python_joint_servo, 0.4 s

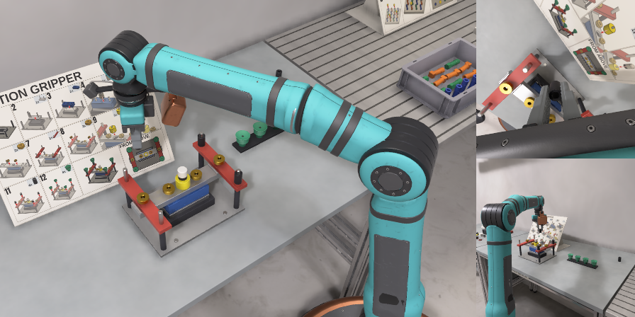R joints -29 7 85 0 89 148, 643 319 184, 0 -1 -100, 87 -48 1, 17. Base. Camera -172 697 1031, 54 -45 -72, -60 -80 4
arm.servo_j([-0.504, 0.114, 1.475, -0.008, 1.551, 2.581])
arm.gripper.move(0.017)
base.move(0.000, 0.000, 0.000)

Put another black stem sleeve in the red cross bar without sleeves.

arm.servo_j([-0.588, 0.122, 1.476, 0.000, 1.541, 2.663])
arm.gripper.move(0.013)
